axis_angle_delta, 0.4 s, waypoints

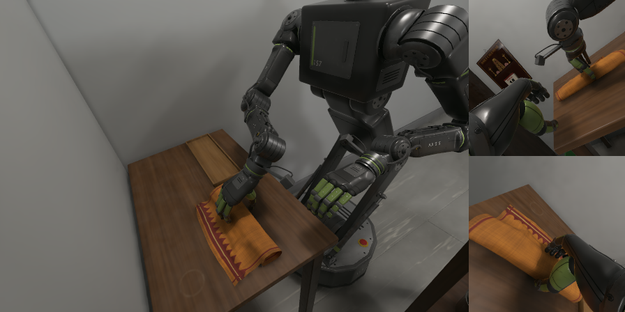R 515 110 31, 5 -11 -99, 100 2 5, 62, tips 15 8 124, 21 85 125, 4 86 125, -13 85 122, -28 88 109. L 348 253 87, 57 0 -82, -82 -1 -57, 52, tips 15 -13 125, 21 -80 125, 4 -80 126, -13 -81 122, -28 -83 109. Base. Camera 652 504 549, -29 -75 -60, -88 45 -14

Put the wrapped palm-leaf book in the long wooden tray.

right position: -0.1 -0.1 -0.1; rotation: 0.84 0.55 -0.01 1.4; gripper: 5.5; thumb: 0.0 0.2 0.0; index: 0.0 -0.4 0.0; middle: 0.0 -0.5 0.0; ring: 0.0 -0.6 0.0; little: 0.0 -0.6 0.0
left position: 0.0 0.0 0.0; gripper: 5.2; thumb: 0.0 0.1 0.0; index: 0.0 0.0 0.0; middle: 0.0 0.0 0.0; ring: 0.0 0.0 0.0; little: 0.0 0.0 0.0
